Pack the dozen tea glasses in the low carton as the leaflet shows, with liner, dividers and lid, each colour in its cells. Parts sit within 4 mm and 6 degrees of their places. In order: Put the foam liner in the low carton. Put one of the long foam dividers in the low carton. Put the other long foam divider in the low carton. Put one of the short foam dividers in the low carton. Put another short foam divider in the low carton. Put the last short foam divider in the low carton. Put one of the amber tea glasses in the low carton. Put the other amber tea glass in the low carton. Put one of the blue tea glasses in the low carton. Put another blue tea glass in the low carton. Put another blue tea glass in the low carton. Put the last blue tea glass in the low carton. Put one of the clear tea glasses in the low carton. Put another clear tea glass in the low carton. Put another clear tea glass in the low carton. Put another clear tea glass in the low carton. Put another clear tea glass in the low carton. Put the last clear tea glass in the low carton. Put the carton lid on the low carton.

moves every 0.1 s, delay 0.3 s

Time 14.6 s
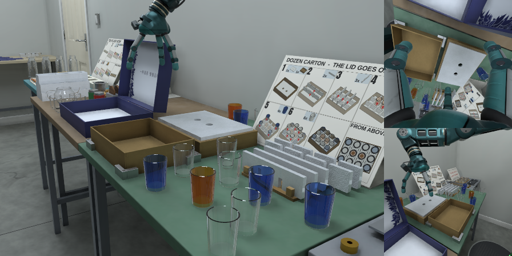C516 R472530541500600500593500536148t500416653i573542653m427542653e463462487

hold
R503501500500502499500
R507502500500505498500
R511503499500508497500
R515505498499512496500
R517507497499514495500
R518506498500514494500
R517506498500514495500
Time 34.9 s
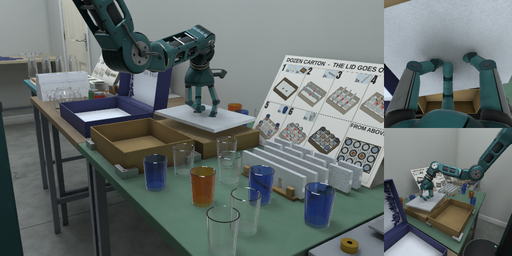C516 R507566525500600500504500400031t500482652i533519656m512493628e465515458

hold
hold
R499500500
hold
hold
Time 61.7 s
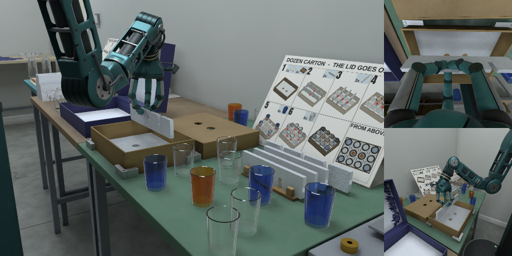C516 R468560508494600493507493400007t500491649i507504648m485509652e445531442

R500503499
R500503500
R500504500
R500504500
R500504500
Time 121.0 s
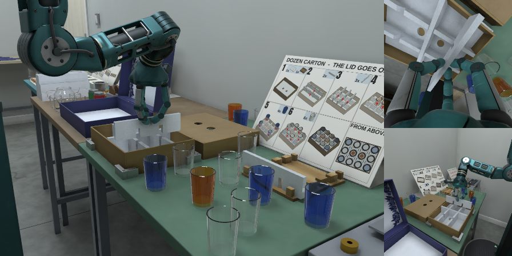C516 R473559480497600503555504417011t500484652i511506651m489506651e433511422

R500500500i499494498m502493498
R500500500500500499500i500494498m502493498
R500501500500500498500i500494499m501493498
R499501500500500498500i500494499m502493498
R499502500i500494499m502493498
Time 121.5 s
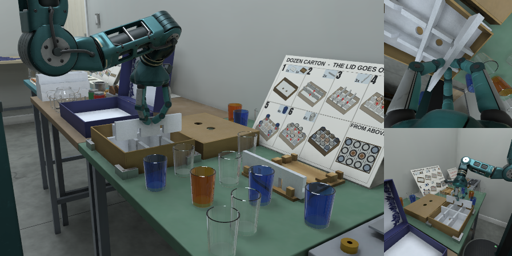C516 R474559479498600502555503416011t500484652i511506650m490506651e433511422

Ri499494499m502493498
R500502500i499494498m502493497
R500503500i499494498m502493497
R500503500i500494498m502493498
R500503500i500494499m501493498
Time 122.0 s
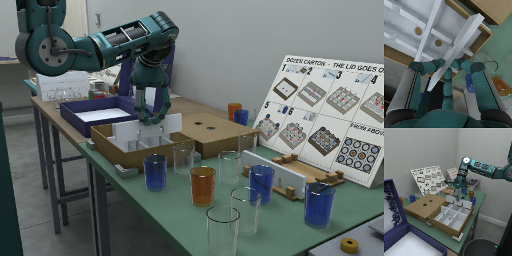C516 R473560479500600502555502417011t500484652i511506651m490506651e433511422

R500503500i500494499m501493498
R500503500i500494499m502493498
R500503500i499494498m502493498
R500503499i499494498m502493498
R500503499i500494499m502493498
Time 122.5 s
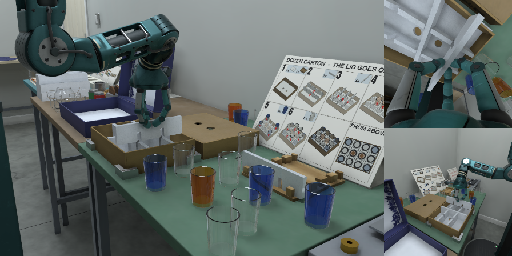C516 R473562479499600502555502416011t500484652i511506651m490506651e433511422

R500504500i500494499m502493498
R500505500i500494499m502493498
R500506500i499494498m502493497
R500506500i499494498m502493497
R500505500i500494499m502493498
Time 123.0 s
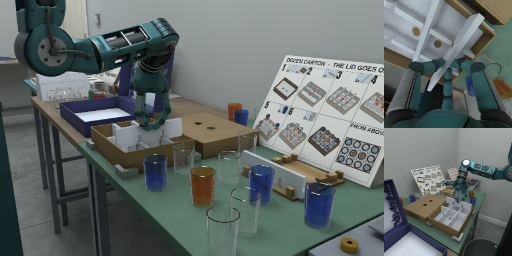C516 R473564479499600502555502416011t500484652i511506651m490506651e432511422

R500503500i500494499m501493498
R500502500i500494499m501493498
Ri499494498m502493498
R500500500i499494498m502493498
Ri499494499m502493498
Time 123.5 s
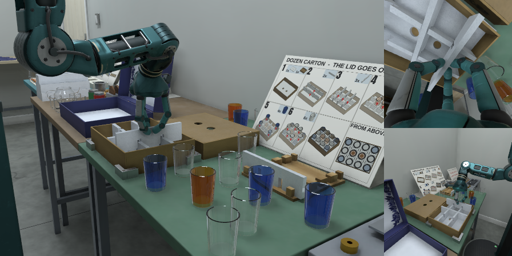C516 R473566479499600502555502416011t500484652i511506651m490506651e432511421

Ri500494499m502493498
Ri500494499m502493498
R500501500500500501500i500494498m502493498
R501502501500500502500i500494498m502493497
R501502501i500494498m502493497
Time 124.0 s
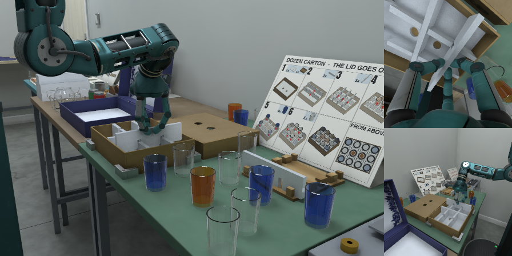C516 R473566479500600502555502416011t500484652i511506651m490506651e432511421

R500502500i500494499m501493498
R500502500i500494499m501493498
R500502500i500494499m501493498
R500502500i499494499m501493498
R500502500i499494499m501493498
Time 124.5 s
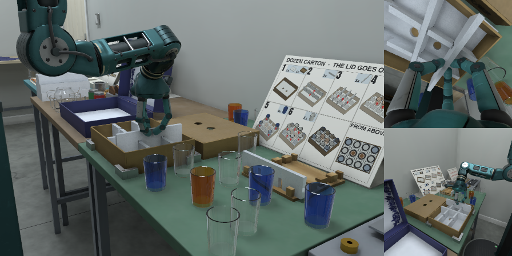C516 R474567479498600502555503416011t500484652i511506650m490506651e433511422

R500502500i499494499m501493498
R500502500i500494498m501493498
R500503500i500494498m501493498
Ri500494498m501493498
R500503500i500494499m501493498
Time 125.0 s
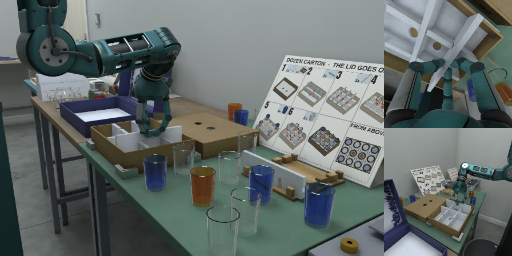C516 R474569479498600502555503416011t500484652i511506651m490506651e433511422

R500504500i500494499m501493498
R500504500i500494499m501493498
R500503500i499494499m501493498
R500503500i499494499m501493498
R500503500i499494498m501493498
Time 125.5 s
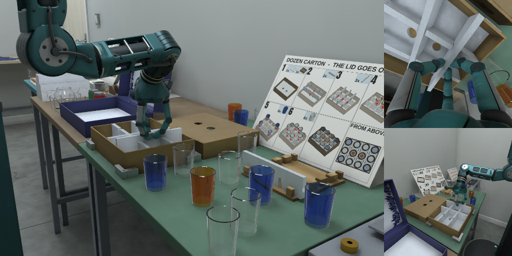C516 R474570479498600502555503416011t500484652i511506650m490506651e433511422

R500503500i499494498m501493498
R500502500i500494498m501493498
R500502500i500494499m501493498
Ri500494499m501493498
R499501500i500494499m501493498
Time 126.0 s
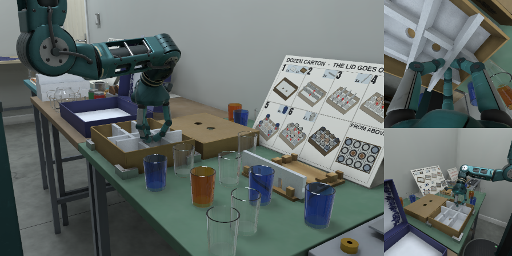C516 R474572479498600502555503416011t500484652i511506650m490506651e433511422

Ri499494498m501494498
Ri499494498m501494498
Ri499494498m501493498
Ri500494499m501493498
Ri500494499m501493498
R501500500i500494499m501493498
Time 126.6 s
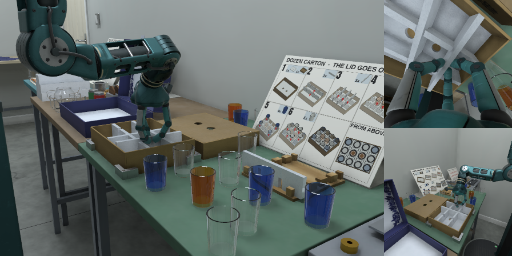C516 R473572479498600503555503416011t500484652i511506650m489506651e433511422

Ri499494498m501494498
R501500501i499494498m501494498
Ri499494498m501494498
Ri500494499m502493498
Ri500494499m502493498
Ri500494499m502493498
